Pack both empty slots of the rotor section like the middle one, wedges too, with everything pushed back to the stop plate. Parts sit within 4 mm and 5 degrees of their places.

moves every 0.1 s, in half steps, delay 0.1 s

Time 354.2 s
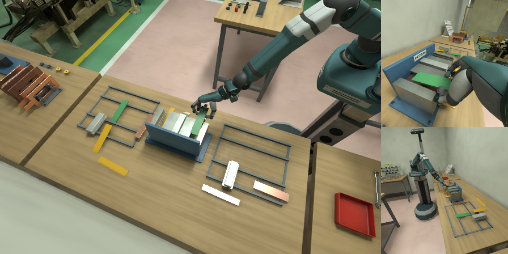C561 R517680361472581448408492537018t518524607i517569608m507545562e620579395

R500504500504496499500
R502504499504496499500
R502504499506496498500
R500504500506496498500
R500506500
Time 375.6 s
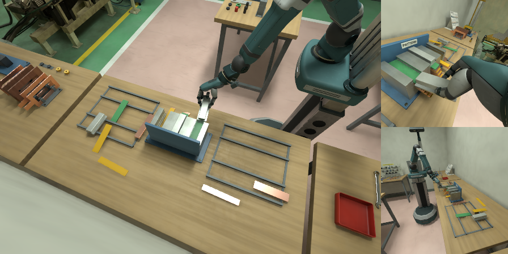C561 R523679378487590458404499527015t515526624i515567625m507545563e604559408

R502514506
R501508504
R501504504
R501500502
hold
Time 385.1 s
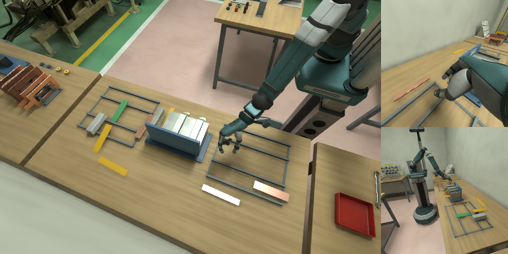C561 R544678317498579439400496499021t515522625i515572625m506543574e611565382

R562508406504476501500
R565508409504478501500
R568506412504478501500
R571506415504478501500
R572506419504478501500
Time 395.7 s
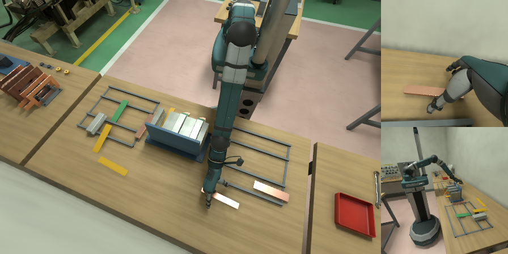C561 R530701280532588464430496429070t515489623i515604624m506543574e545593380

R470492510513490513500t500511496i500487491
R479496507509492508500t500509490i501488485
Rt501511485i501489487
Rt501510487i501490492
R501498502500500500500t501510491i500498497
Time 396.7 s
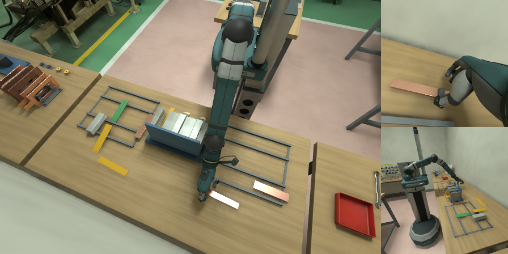C561 R524700282527593474435497424023t516520607i517572608m506543574e543592381

Rt501501500i500501500m500501500 B504500532
R504500499i500501500 B504500540
Rm500500501 B504500535
B502500519
R496498501
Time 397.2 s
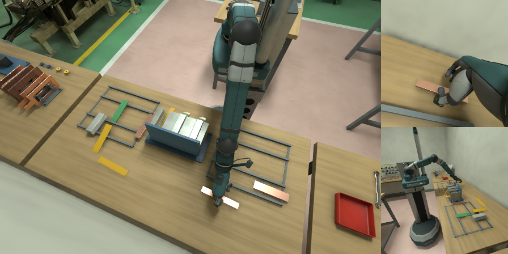C561 R540700278529593477442497418022t517522607i517572607m506544574e549592378

hold
R501500502
hold
hold
hold
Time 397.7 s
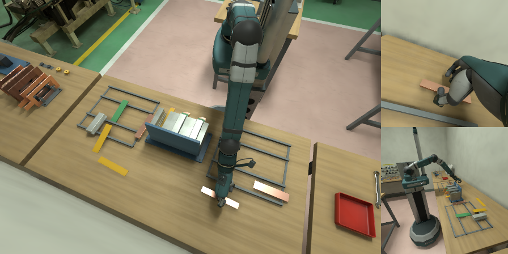C561 R541700278529593477443497418021t517522607i517572607m506544575e549592378

R487504504506496504500
R473510507510490511500
R461514509516484516500
R457516510518484517500
R463512508515486512500
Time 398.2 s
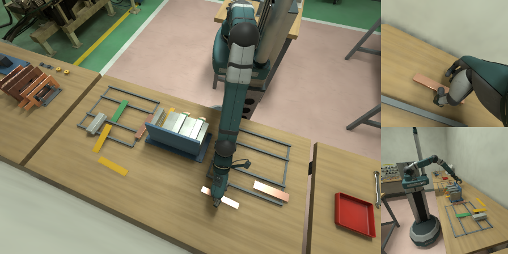C561 R535703279523596487450500413021t517522607i517572607m506544575e547593378

R477508508509492508500
R489504504504496505500
hold
hold
R498500501500500500500
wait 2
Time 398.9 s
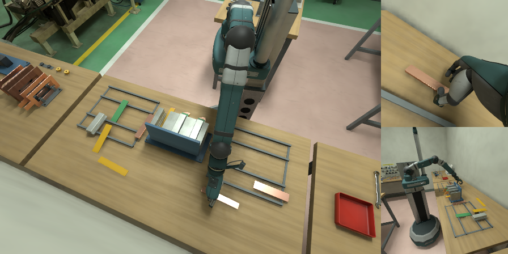C561 R530704281518598494455503411021t517522607i517572607m506544575e545596377

R501524502
R501546502502500499500
R501550502
R500536500
R501518502
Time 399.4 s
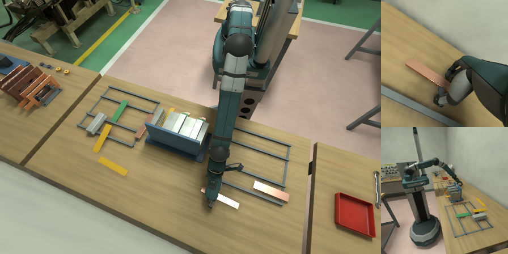C561 R530712281519598495455504411021t517522607i517572607m506544575e544601376

hold
hold
hold
R498502501498500501500
Ri500500501
hold
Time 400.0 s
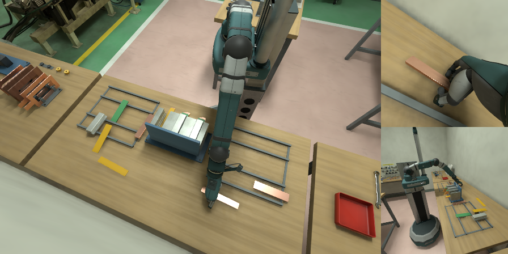C561 R530714281518598493455502411021t517522607i517572607m506544575e544603376

Rt499500500
hold
Ri499500501
hold
R501504502498500501500
R501504502496500501500i499501501
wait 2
Rt501505500i501495500
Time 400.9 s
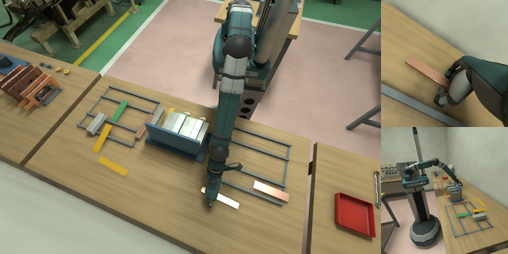C561 R530714281518598491455500411021t516522606i517571608m506544575e544603376

hold
hold
Ri500495500
Ri500495500
Rt500502500i500495500
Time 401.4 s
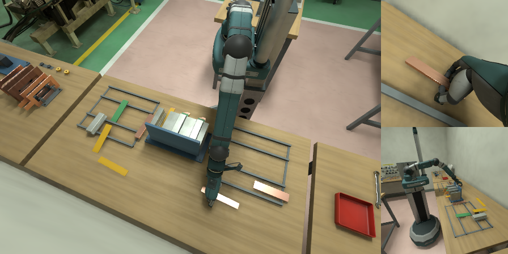C561 R530714281518598492455501411013t517526606i517566608m506543575e544602376

Rt500503500i500501500
Rt500502499i501497499m500500499
Rt501508497i502491496m500500497
Rt501513494i503485492
R502500499t501515494i503484492m500500497
R502488499t501516493i503483491m500500497
R502474499m500500497
R500458500m500500497
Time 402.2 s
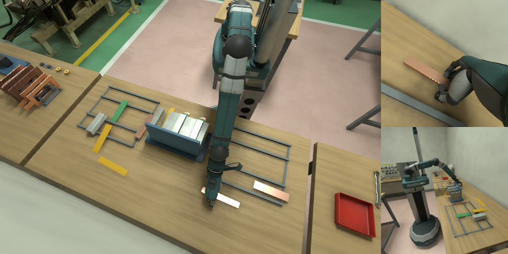C561 R530713281518598492455501411010t518528606i522563608m506544571e544602376

R500452500t502517492m500500497
R500450500
R502456499t505517491i493484491m500500497
R502472499
Rt506517490i493484490m500500497
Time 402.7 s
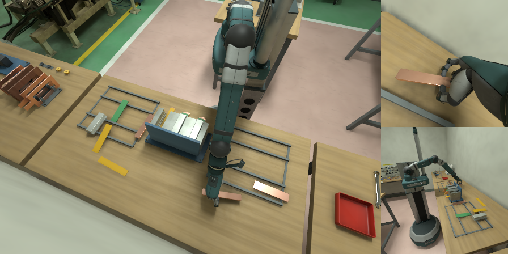C561 R530703281518598492455500411009t515529608i528562608m506544567e545594378

hold
R502496499
Rt504516490i502483490m500501499
hold
hold
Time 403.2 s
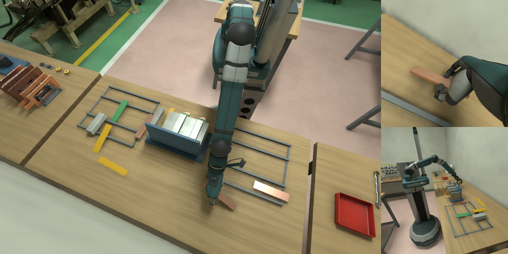C561 R530702281518598492455501411010t520529608i517564609m506544563e545593378

R503498501
R503496501
R503496501500500500500
hold
Rt500516491
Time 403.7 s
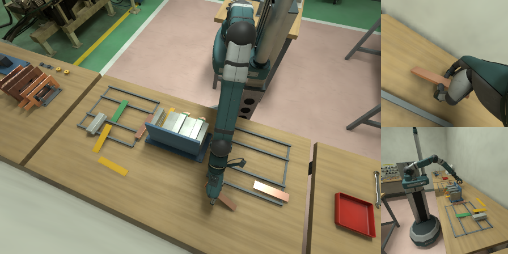C561 R531701281518598492455501411010t521529607i518564609m506545563e545593378

R496486501
R486466503500502500500
R461456504497508499500
R428464511497516497500
R404478517496522495500
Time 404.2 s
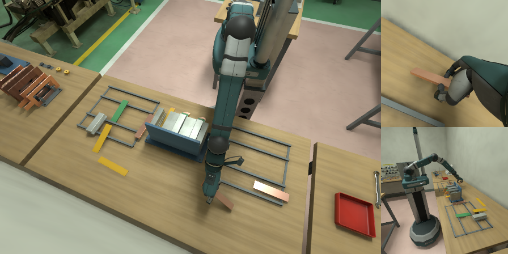C561 R525696281518598490452500412010t520529607i518564609m506545563e544589380

R396484522494524496500
R394484524495522497500
R396484528495522497500
R395484533495522497500
R396486535495522497500
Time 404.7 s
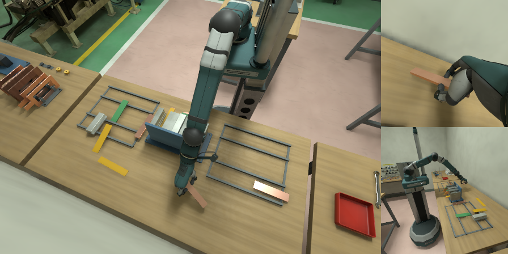C561 R499692287518597483435499424010t520529607i518564609m506545563e533587384

R397484538495522497500
R398484542495522497500t500516491
R401484545493522498500
R400486548493522498500
R403486549493522498500
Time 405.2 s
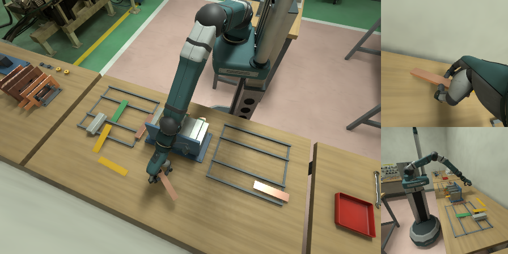C561 R473689297516595475421497439010t520529607i518564609m506545563e522586390

R404484553495522497500
R407484556495522497500
R408484558493522498500
R409486562494522500500
R410486566494522500500
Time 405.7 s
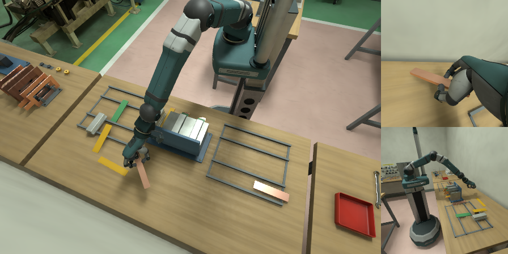C561 R449685310512594467410496456010t520529607i518564609m506545563e513585397

R415486568494522500500
R418484569494522500500
R418484571496522499500
R419486573496520499500
R422486576494522500500t499516491
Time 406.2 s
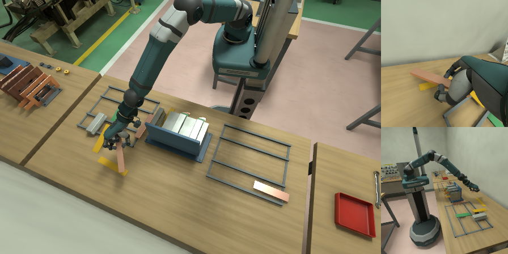C561 R427682327506592461404495474011t520529607i518564609m506545563e504584405

R423486580494522500500
R428484581494522500500
R428484583494522500500
R432484586494520502500
R434486587494520502500
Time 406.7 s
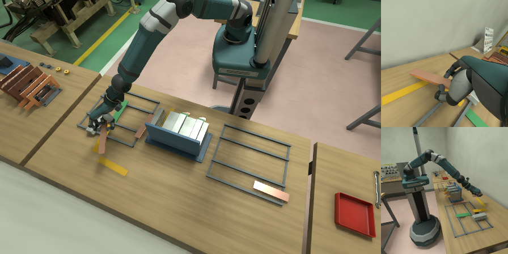C561 R408679347498589455400494493011t519529607i518564609m506545563e498583414

R437486590494522500500
R440486592494522500500
R442486593494520502500
R445486594494520502500
R451488586494518502500
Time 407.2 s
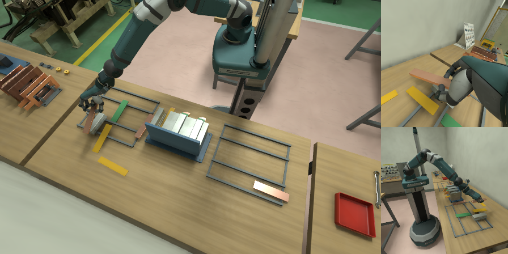C561 R392676370489587452401494511011t519529607i518564609m506545563e492582424

R463488571494516502500
R477492550496510501500
R489494525
hold
R501498502500500500500
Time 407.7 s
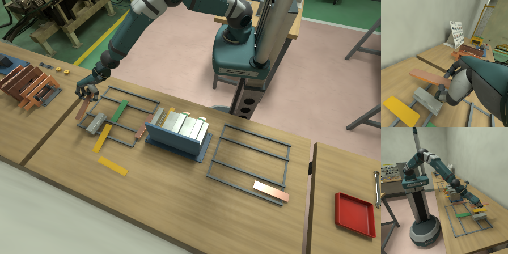C561 R385674383483585450403493521011t519529607i518564609m506545563e490582431

hold
hold
R500498500
hold
hold
R500498500
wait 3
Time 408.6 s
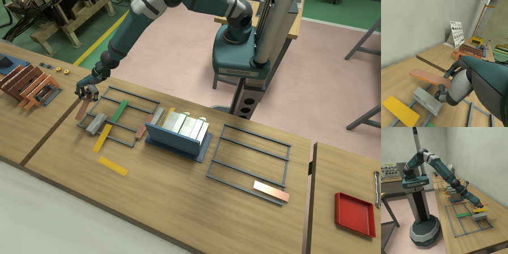C561 R385674383483585451403493521011t519529607i518564609m506545563e490582431

B495500499
B487500496
B477500491
B468500487
B459501483
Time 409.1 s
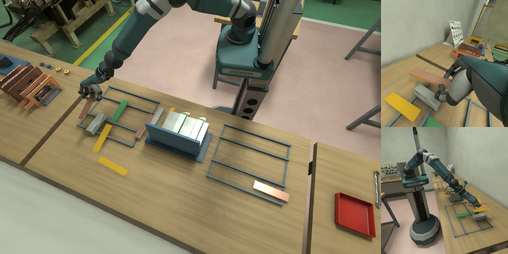C561 R390674384483585451403493523011t519529607i518564609m506545563e494582431

B451501480
R503496501 B444501478
B438501478
B433502474
Rt499516491 B429502473
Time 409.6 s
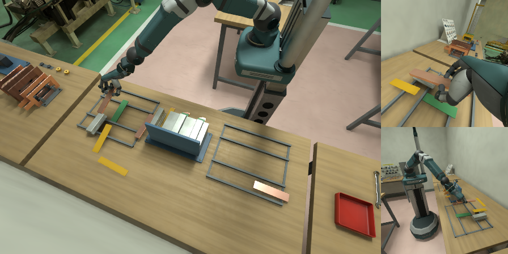C561 R412674392479585452405493530011t519529607i518564609m506545563e518582431

R501496502 B427502473
B426502474
B427502473
B429502474
B432502475
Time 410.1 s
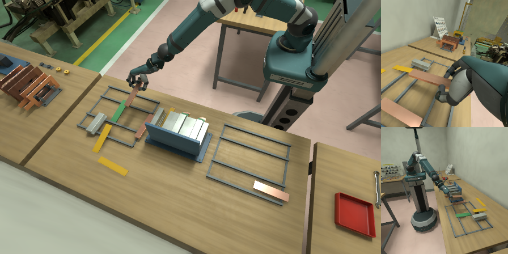C561 R443674400474585455408493539011t517529607i518564609m506545563e552582428

B436502476
B441501479
B448501482
R499498498 B455501484
B464501486
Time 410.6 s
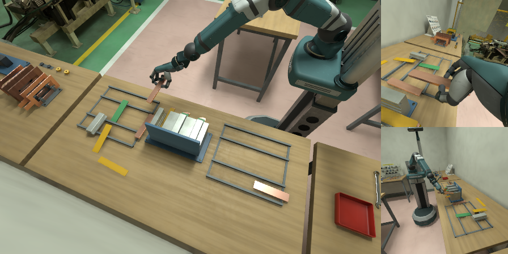C561 R469674404471585457412493546011t517529607i518564609m506545563e581582423

B473500491
B482500495
hold
hold
hold
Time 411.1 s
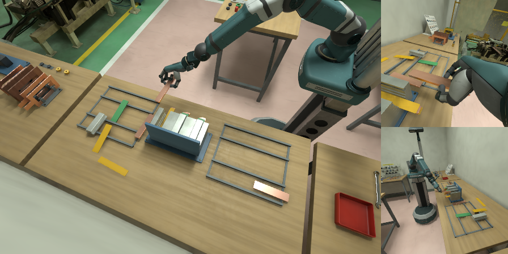C561 R478674404470585457413493548011t517529607i518564609m506545563e592582420

hold
hold
hold
hold
hold
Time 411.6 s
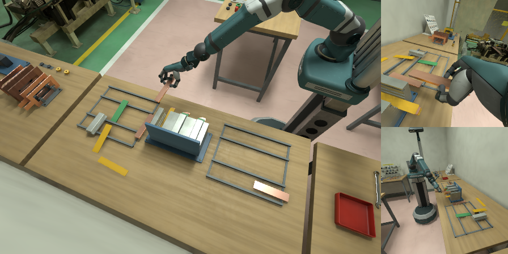C561 R477674404470585457413493549011t517529607i518564609m506545563e592582420

hold
R501500478501496502500
R499504454501492502500
R501508426503486501500
R503508413503484503500
R505508412503484503500
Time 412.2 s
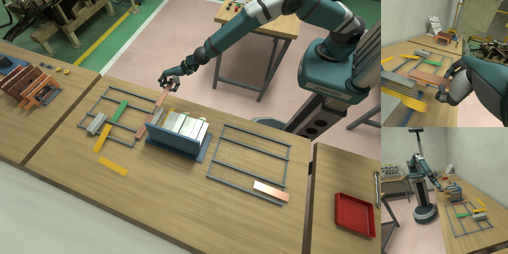C561 R477675396471586457410492544011t517529607i518564609m506545563e591584417

R505510420501486504500
R504510442501490502500
R503508465501494502500
R503506484
hold
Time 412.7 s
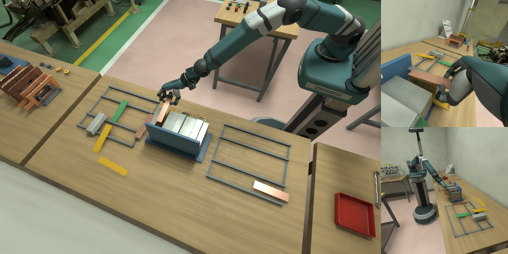C561 R478678379474586456407489534011t517529607i518564609m506545563e590588410

hold
R501496497
hold
hold
R503502501496502499500
R503512503494506500500
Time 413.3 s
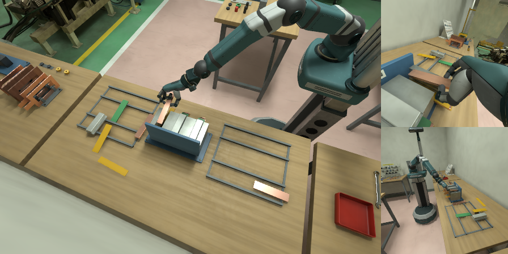C561 R478679378474586455406489534011t517529607i518564609m506545563e590588409

R504532505494506500500
R501548504494504502500
R501558502494504502500
R500554500494504502500
R502538499
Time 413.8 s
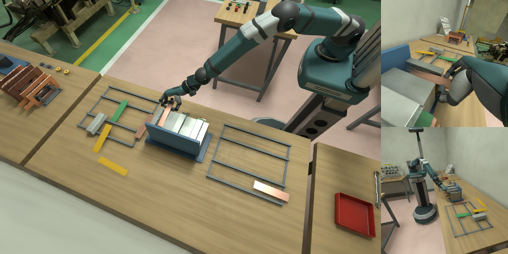C561 R478689379472583452408491538011t517529607i518564609m506545563e588594409

R504518499496502501500
R502504499498500501500
R503500501502498499500
R503500501504496499500
R502500499506496498500
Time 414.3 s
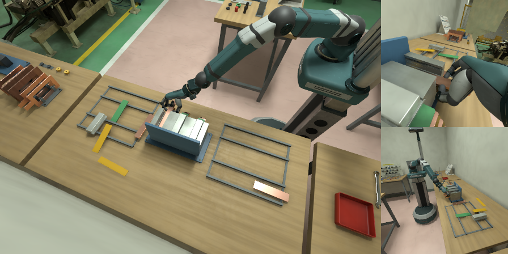C561 R478694379472583452408491538011t517529607i518564609m506545563e587598409

R502500499506496498500
R502502499506496498500
R502508499501498497500
R501514497498502494500
R499516498497504491500
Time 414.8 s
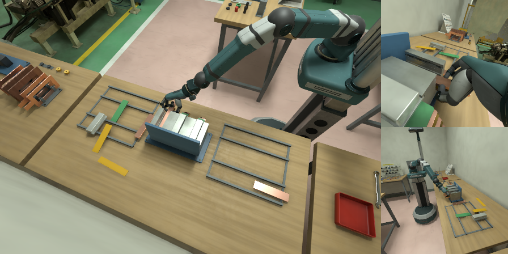C561 R478696379474585454407492536011t517529607i518564609m506545563e587599409

R498516501499502490500
R498510501499500492500
R501502502501500496500
hold
hold
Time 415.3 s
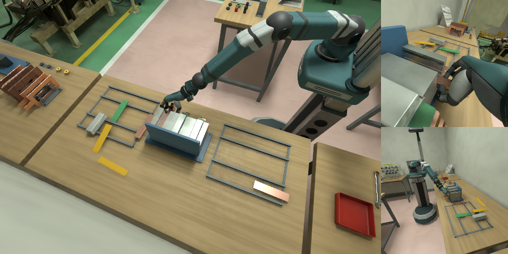C561 R478698379479586454407498538010t517529607i518564609m506545563e586603409

R501502502t501513494i503487493
Rt500504498i501495498
Rt500499500i500501500
Rt499497500i499503500
Rt499494500i499505500
Rt496483503i497517500m500499505
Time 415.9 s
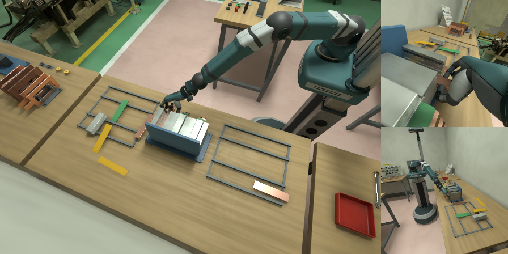C561 R478698379479586454407498538012t518528607i518565609m506545563e586603409

Rt498487502i497516501m500498507
Ri498510501m500498508
Rm500500506
Rm500501504
Ri500499500
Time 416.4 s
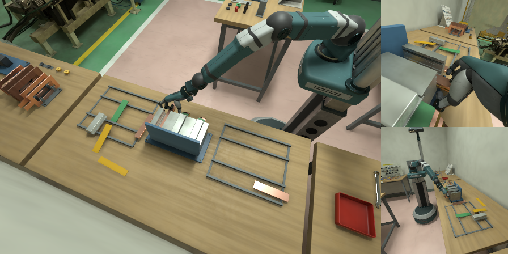C561 R478698379479586454407498538034t515513609i515581610m506543571e586603409

Rm500501502
Rm500500502
Rm500500502
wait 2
R503500503
R509500520500502500500
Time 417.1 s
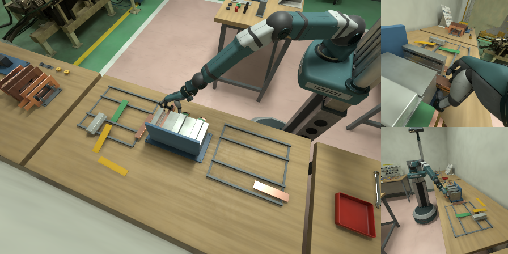C561 R478698379479586454407498538034t515513609i515580610m506543575e586603409

R518500542500506500500
R528500565498510501500
R530500578500512500500
R516498579500512500500
R495498569500510500500m500500499
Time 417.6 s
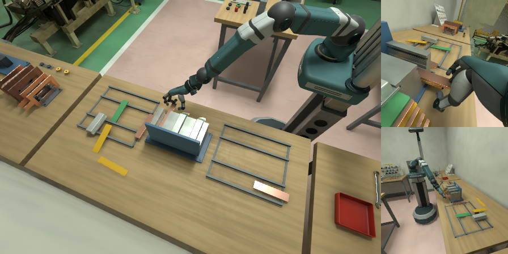C561 R483698391476586455410498543034t515513609i515580610m506544575e587596414

R475498538
R461498504
R464498480500498500500
R476500472500496500500
R486496471500496500500
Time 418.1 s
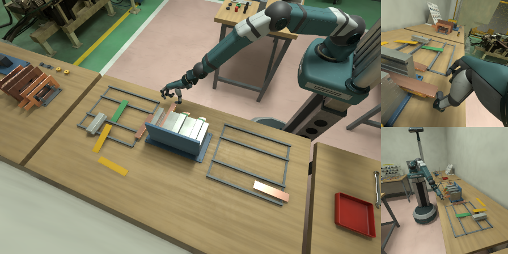C561 R478698398475586456412498547034t515513609i515580610m506544574e586599417

R490494476500496500500t501500501
R492492482
R493496485500498500500t501501501
R496498489
R497500492
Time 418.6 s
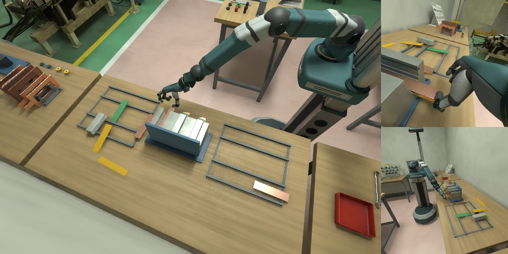C561 R475697392476586455410498544034t515513610i515580610m506544574e586602414

hold
R497500499501500502500
Rt503500500
Rt504499500
R501500502t504504497i501495497
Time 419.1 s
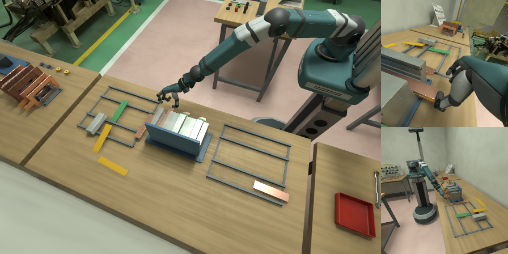C561 R475697391476586455410498544033t513514609i515580610m506544574e586603414

R507490508502500499500t503504497
R511476509504496501500t503505498
R517458482508488499500
R520446445512480498500t500504499i500497499m500500498
R520436420514476497500t500500499i500499500m499500500
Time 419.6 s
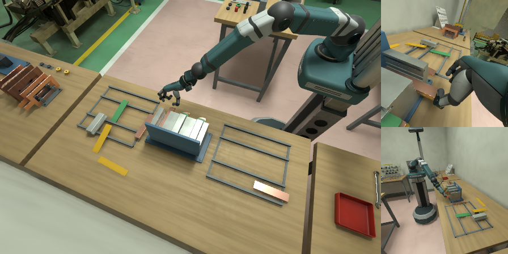C561 R477691389478588458408496538026t516519607i516575607m506544574e587597414

R522436413514474497500t500502500i500497500m500500499
R525444410514472497500t500499501i500500501m500500501
R530454406516470499500t500499500
R532464401516470499500t500499500i500501500
R536470400515470499500
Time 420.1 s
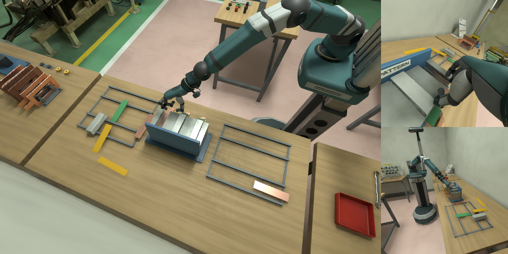C561 R484677367489593466401493514024t516520606i516574608m506544574e592587405

R541474400516468499500
R545474401517468501500
R547476400515468501500
R550482401515466501500
R552488403515466501500
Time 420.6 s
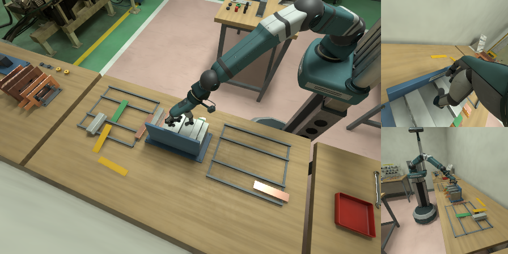C561 R495671342497597478401493485025t516519606i516574607m506544574e597584395

R555494406515466501500
R558502407515466501500
R559514411514466504500
R557534418514470504500
R557554424511472503500
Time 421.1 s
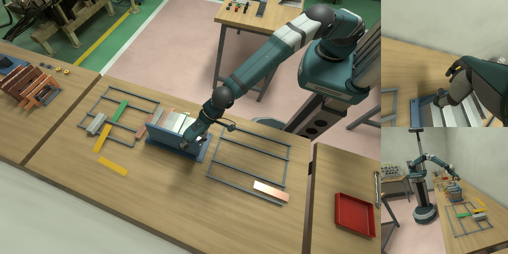C561 R509672320499600491411495455025t516519606i516574607m506544574e601585384

R556562429511472503500
R557566431511472503500
R558564432511472503500
R557562437510474505500
R550554448508476504500
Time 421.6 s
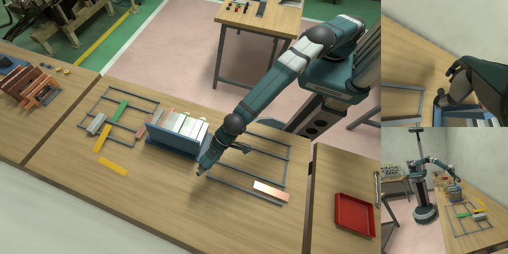C561 R523688302498600502425499434025t516519606i516574607m506544574e604595374

R539542460507482502500
R523522475503490501500
hold
hold
R500498500500500500500
